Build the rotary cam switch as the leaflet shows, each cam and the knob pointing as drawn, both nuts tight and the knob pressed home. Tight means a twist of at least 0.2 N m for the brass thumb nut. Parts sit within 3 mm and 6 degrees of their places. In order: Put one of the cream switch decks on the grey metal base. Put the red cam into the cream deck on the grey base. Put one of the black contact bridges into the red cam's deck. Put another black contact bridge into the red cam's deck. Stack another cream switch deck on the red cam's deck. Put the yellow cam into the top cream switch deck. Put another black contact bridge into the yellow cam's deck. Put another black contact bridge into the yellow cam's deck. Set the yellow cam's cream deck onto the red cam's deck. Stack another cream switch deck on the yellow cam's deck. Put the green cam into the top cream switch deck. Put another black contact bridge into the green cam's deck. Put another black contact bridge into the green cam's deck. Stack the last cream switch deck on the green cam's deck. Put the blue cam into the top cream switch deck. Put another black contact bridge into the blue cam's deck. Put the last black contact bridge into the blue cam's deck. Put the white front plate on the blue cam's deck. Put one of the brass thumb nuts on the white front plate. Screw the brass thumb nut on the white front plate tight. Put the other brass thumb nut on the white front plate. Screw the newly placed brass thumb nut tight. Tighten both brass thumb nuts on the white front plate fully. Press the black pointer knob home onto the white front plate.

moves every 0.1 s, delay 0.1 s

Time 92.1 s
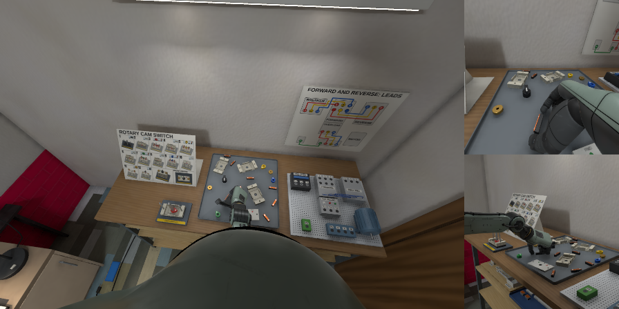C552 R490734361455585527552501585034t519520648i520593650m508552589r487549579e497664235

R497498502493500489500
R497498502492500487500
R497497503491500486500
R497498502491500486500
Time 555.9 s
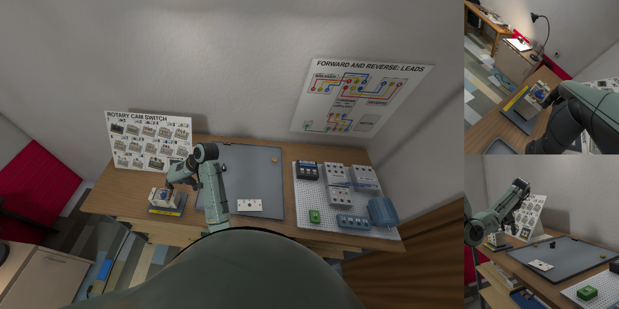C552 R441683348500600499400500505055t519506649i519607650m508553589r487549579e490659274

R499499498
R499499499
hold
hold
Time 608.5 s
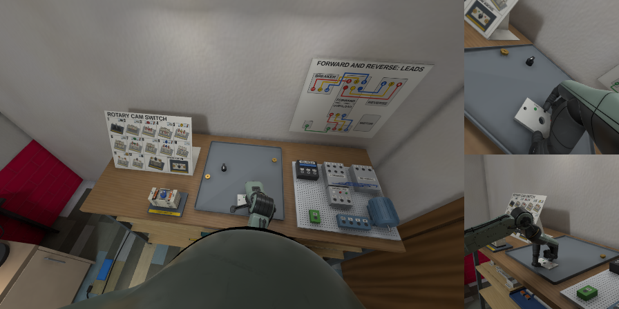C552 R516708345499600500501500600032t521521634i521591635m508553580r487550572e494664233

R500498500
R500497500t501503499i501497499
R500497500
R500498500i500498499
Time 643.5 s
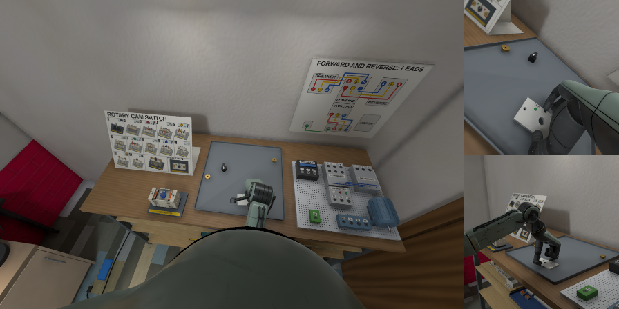C552 R516708346499599487500513599031t521522633i522589632m508554576r487552568e497664242

R500503499
R500502499500500500500
R500501499501500500500
R500500499502500500500
R500500499502500500500
R500499499503500500500t500508497i501494498
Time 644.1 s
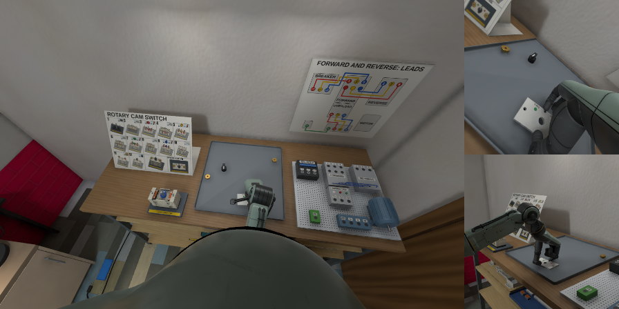C552 R516708346499599489500511599030t521522633i521589633m508554576r487552568e496664241

R500499499505500500500
R500499499505500500500
R500498498505500500500
R500498499505500500500
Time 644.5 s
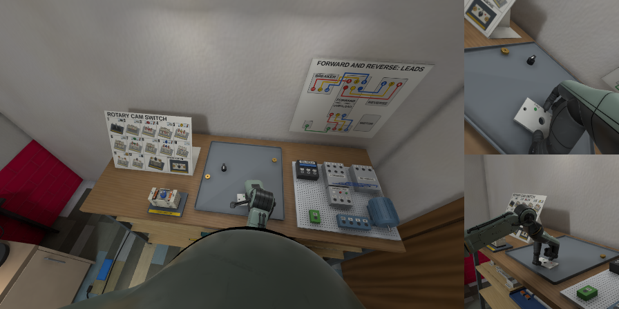C552 R516707346499600495500505600030t521522632i522589632m508554576r487552568e495664237

R500499500505500500500
R500499499504500500500
R500499499504500500500
hold
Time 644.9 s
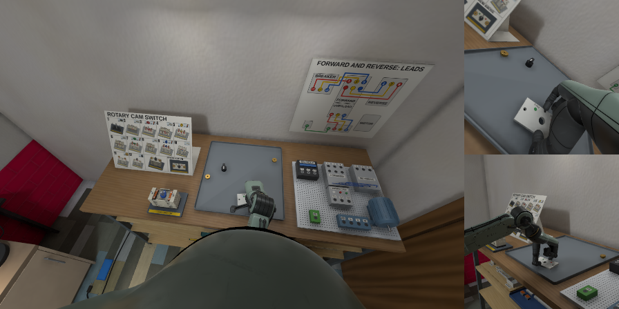C552 R516707346499600502500498600030t521522632i522590632m508554576r487552568e494664233

R500500500501500500500
hold
hold
R500499499
hold
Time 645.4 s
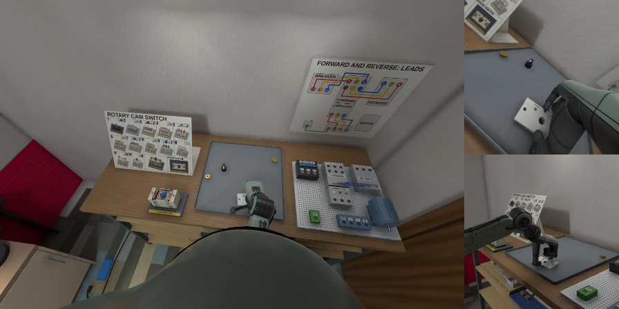C552 R516707346499600504500496600030t521522632i522590632m508554576r487552568e493663232

R500499500
R500498500
hold
hold
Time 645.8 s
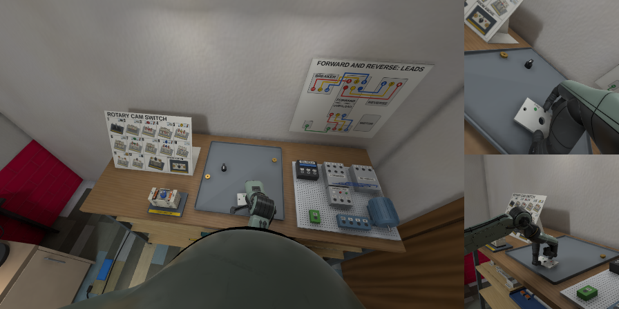C552 R516706346499600504500496600030t521522632i522590632m508554576r487552568e493663232

hold
R498497501
R496493501499501500500
R493492501498501500500
R490493501498501500500
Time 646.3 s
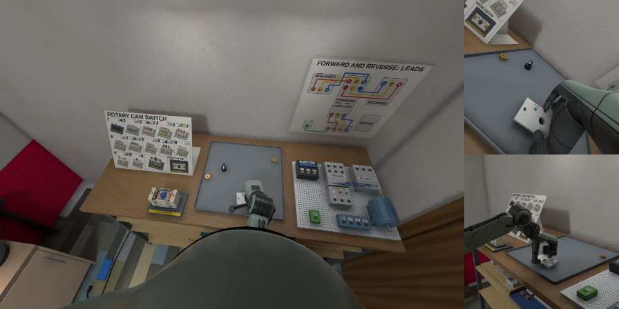C552 R514704346499600502501498600030t521522632i522590632m508554576r487552568e494664233

R485495501498501500500
R480497500498501501500
R476497500498502501500
R473497500498502500500
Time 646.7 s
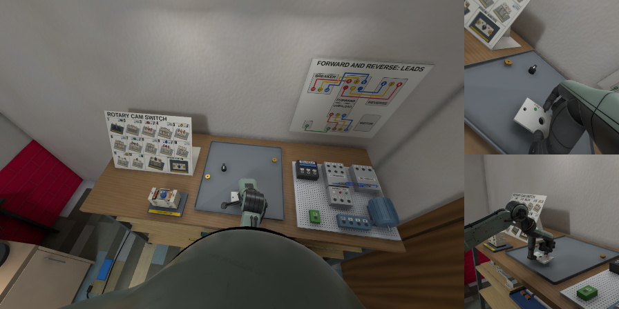C552 R507703346498600500503500600030t521522632i522590632m508554576r487552568e495664233

R470498499497502500500
R469498499497502501500
R469498500498501501500
R470498500498501501500t502508498
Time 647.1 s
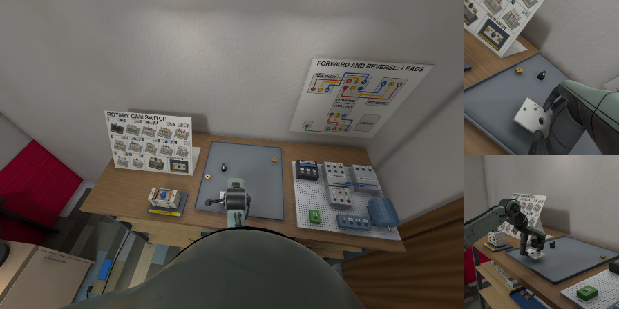C552 R494702345498600496507504600030t521522632i522590632m508554576r487552568e497664233

R472498499497502501500
R475497499497502501500
R479498500498501501500
R483498500498501501500
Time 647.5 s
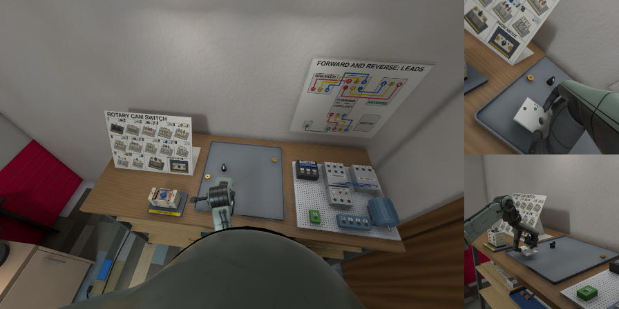C552 R482701345497600492509508599030t522522632i522589632m508554576r487552568e499664236

R488499500
R492499500
R496500500
hold
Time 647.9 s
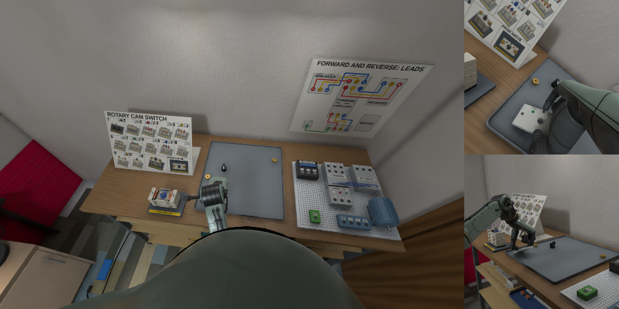C552 R477700345497600491510509599030t522523632i522589632m508554576r487552568e499664239

hold
R500499500
R500499500500501500500
R500500500500504500500
